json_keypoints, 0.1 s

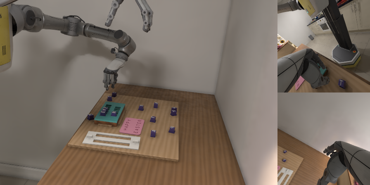R 630 6 1322, 0 0 -100, 100 0 0, 104, tips 9 -10 133, 25 112 135, 7 113 135, -11 113 131. L 414 483 943, 1 -1 -100, 29 96 -1, 15, tips 15 -29 134, 17 -73 135, 7 -47 80, -11 -44 71. Base. Camera 901 -885 1431, -22 92 -33, 96 27 9
{"right": {"points": [630.1, 6.4, 1441.5, 568.1, 6.2, 1321.6, 691.8, 6.2, 1321.4], "thumb": [8.8, -9.9, 133.1], "index": [24.9, 112.2, 134.9], "middle": [6.5, 112.7, 135.3], "ring": [-11.4, 113.1, 131.4]}, "left": {"points": [413.2, 484.4, 1063.0, 419.2, 499.9, 942.9, 409.2, 466.4, 943.1], "thumb": [15.0, -28.8, 134.2], "index": [16.8, -72.9, 135.2], "middle": [7.1, -47.0, 79.9], "ring": [-11.0, -43.7, 70.8]}, "base": [0.0, 0.0, 0.000]}

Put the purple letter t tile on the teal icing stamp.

{"right": {"points": [630.1, 6.1, 1441.5, 568.1, 6.0, 1321.6, 691.8, 6.0, 1321.4]}, "left": {"points": [410.9, 493.3, 1059.7, 418.3, 508.5, 939.6, 403.4, 476.7, 939.8], "thumb": [15.4, -29.3, 134.3], "index": [16.7, -72.6, 135.1], "middle": [7.1, -46.5, 79.4], "ring": [-11.0, -43.9, 71.1]}}
